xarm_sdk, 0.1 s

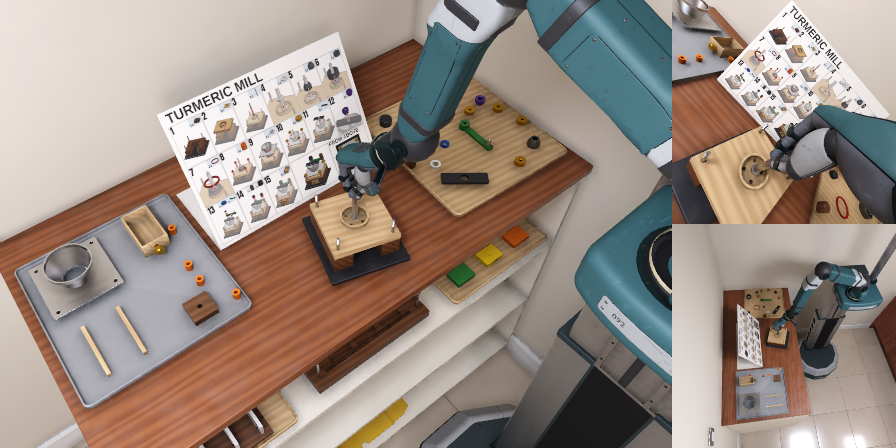R 120 -537 150, 0 0 -100, 8 -100 0, 0, tips 15 39 124, 22 47 124, 4 57 125. Base. Camera 625 48 1029, -38 -49 -78, -78 63 -1
arm.set_servo_cartesian([119.8, -537.5, 149.7, 179.8, 0.0, 4.7])
arm.set_gripper_position(0)
arm.move_thumb(15.2, 39.1, 124.0)
arm.move_index(22.0, 47.5, 123.7)
arm.move_middle(4.0, 56.9, 125.5)
base.move(0.0, 0.0, 0.0)

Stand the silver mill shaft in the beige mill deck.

arm.set_servo_cartesian([119.4, -536.7, 148.0, 179.8, -0.1, 4.8])
arm.move_thumb(14.5, 53.5, 118.8)
arm.move_index(20.4, 40.5, 120.6)
arm.move_middle(4.7, 46.2, 120.4)
